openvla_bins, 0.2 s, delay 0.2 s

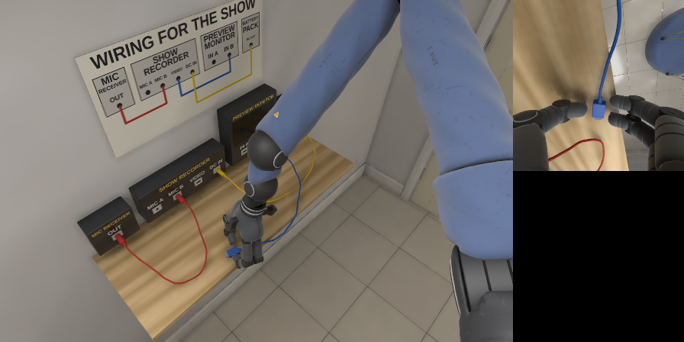R -56 218 955, -25 71 66, 47 68 -56, 32, tips 0 -28 158, 15 26 160, -15 26 160. Base. Camera 850, 0 -69 -72

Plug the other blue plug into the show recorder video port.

129 128 129 128 128 128 42 128 133 128 128 124 128 128 123 128 128 128 128
